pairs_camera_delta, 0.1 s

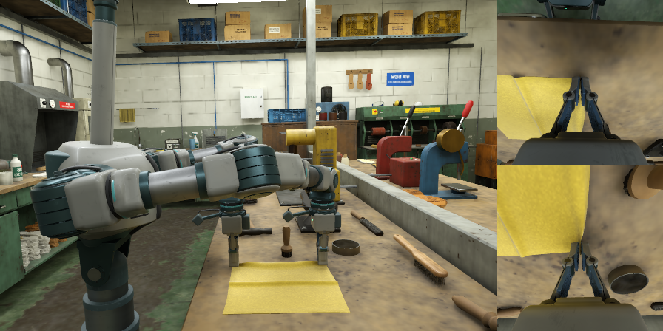R 199 253 943, 2 99 12, 2 -12 99, 4. L -39 260 948, 4 99 12, 2 -12 99, 2. Base. Camera 1242, -3 -99 -12

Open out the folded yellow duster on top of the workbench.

R: position x=+0 y=+0 z=+4 rotation rx=+0.2 ry=+0.0 rz=-0.1 grip=+20 | L: position x=+0 y=+0 z=+5 rotation rx=+0.5 ry=-0.2 rz=+0.2 grip=+22 | base forward=+0 left=+0 turn_left=+0.0
